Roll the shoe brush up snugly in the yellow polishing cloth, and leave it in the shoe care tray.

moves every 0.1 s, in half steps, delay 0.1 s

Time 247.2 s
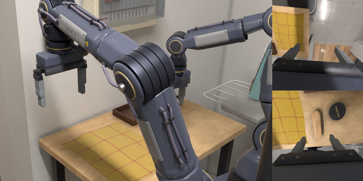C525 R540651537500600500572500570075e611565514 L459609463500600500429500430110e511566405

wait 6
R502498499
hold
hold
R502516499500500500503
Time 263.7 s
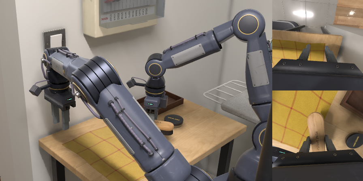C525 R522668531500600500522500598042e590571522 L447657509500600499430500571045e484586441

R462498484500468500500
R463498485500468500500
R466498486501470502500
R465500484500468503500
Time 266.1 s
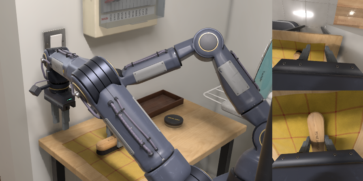C525 R491679518500600499431501572042e563588525 L447657509500600500430500571045e485586441

R503502500
hold
hold
R504496495
R506494491
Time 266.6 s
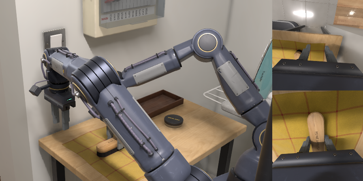C525 R491680518500600499431501572042e562589525 L447657509500600500430500571045e485586441

R509496488
R509500488500498500500
R507502492
R505504494500500500520
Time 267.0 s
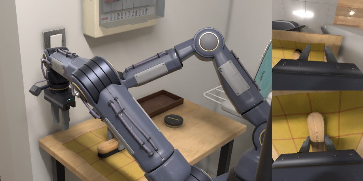C525 R492680516500600499430501572042e563588525 L447657509500600500430500571045e485586441

hold
hold
R503500500
hold
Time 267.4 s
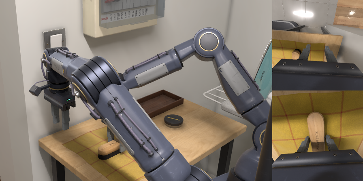C525 R493681516500600500430501572058e563588524 L447657509500600500430500571045e484586441

hold
hold
hold
R503478500 L504502505501500502491
R503460500 L504508512
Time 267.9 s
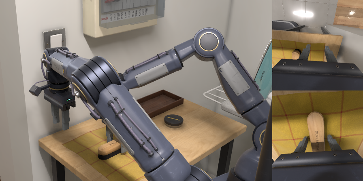C525 R493681516500600499430501572062e563588524 L447657509500600500430500571045e484586441

R501456502 L507512515
R502464503 L508512514
R502472503 L508514514
R501478504 L508516514
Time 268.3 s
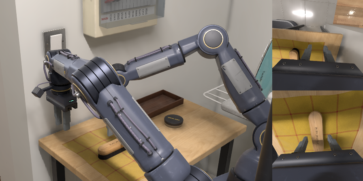C525 R493672516500600499430501572062e565585524 L448660512500600500430500571036e484587443

R498486517 L508516514
R494490535500500500493 L508516514
R487496555 L508516514
R481500567 L507518512
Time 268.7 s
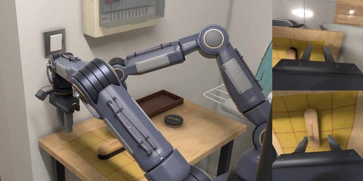C525 R491669522500600499430501572062e566585525 L449664515500600500430500571036e484589446

R483502571500500500504 L507516512
R487500568 L508518514
R491500557501500502493 L509518516
R492504552 L511520514
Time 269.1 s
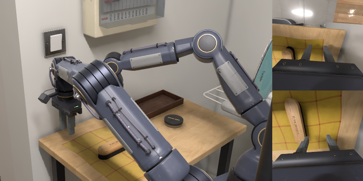C525 R488670537500600499430501572055e563591529 L450669518500600500430500571036e484591449

R491510544 L513520513
R492516542500500500504 L514522515
R494522538500500500504 L513522517
R496526534501500502493 L513524517
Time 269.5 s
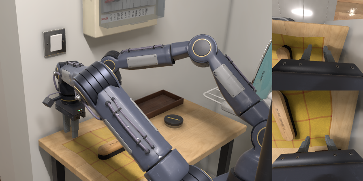C525 R486673546500600499430501572048e561596532 L453673522500600500430500571036e483593452

R496532531 L515526516
R495530526502500499493 L515524513
R497520515500500500494 L510514507
L504504502
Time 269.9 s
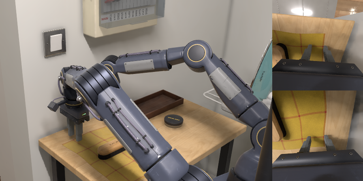C525 R484679553501600499430501572041e558601535 L455679525500600500430500572036e484596455

hold
L503498498
hold
hold
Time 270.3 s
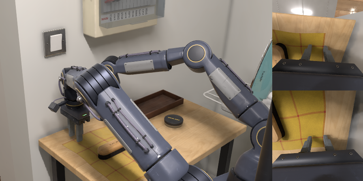C525 R484679553500600499430501572036e558602535 L455679525500600500430500571036e484596456

hold
R503502500 L502502499
R503506500 L503506500
R504508499 L502508499
R503508498 L502508499
R503508498 L503510498
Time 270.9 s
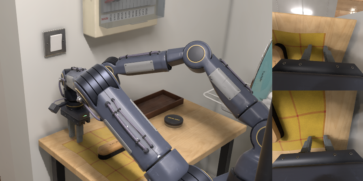C525 R484681553500600499430501572036e558602535 L456680525500600500430500571036e483597456

R503510498 L503510498
R503510498 L503510498
R503506498 L503508500
R503502498
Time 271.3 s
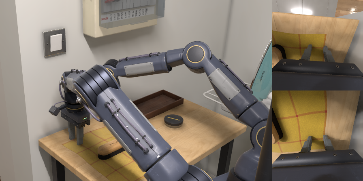C525 R485683553500600499430501572036e558603536 L456683525500600500430500571036e483597456

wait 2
R502502499 L502502499
R502504499 L502504499
R502504499 L502504499
hold
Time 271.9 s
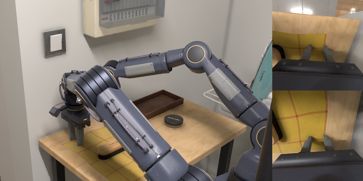C525 R485683552500600499430500572036e558602536 L456684526499600500430500571036e483598456

hold
R503504498500500500495 L503504498500500500494
R504504495 L505504496500500500490
R505504494499500498493 L506504495
R505504494499500498504 L508504494499500498490
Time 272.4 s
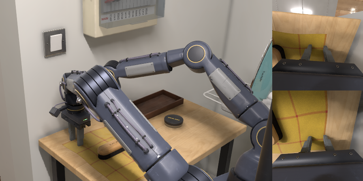C525 R485683552500600500430500572035e558602536 L456684525500600500430500571029e483598456

R506504495500500500493 L505504494500500500494
R506504495 L505504494500502500490
R506502495 L505504494
R506502495499500498504 L504502495500500500494
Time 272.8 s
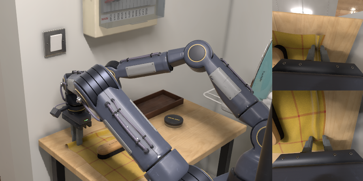C525 R485683552499600500430500572030e559601536 L457684525500600500430500572016e483597456

R506502495 L505502494
R506502495500500500493 L505502494499500498497
R508502494 L507502492
R508502494500500500493 L505500494500500500495
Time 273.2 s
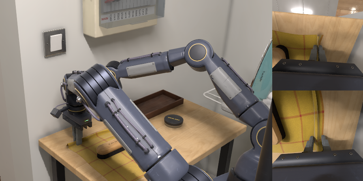C525 R486683551500600500430500572024e560601536 L458684524500600500430500572005e483596455

R506502495 L507502492
R506502495499500498494 L505502494
L504502495
R503502498500500500493
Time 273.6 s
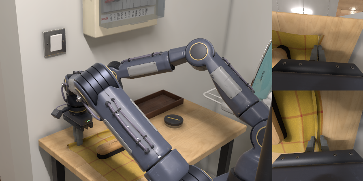C525 R487683550500600500430500572016e560600536 L458684523500600500430500572002e483595454

R503502498500500500497
hold
hold
R502502499500500500497
